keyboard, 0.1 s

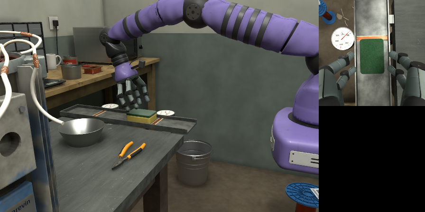R -83 285 992, 36 92 -16, -40 0 -91, 72, tips 18 -44 147, 18 44 147, -18 44 147, -18 -44 147. Camera 348, 0 29 96, 100 1 0

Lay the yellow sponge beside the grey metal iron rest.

> d8 r21 s5
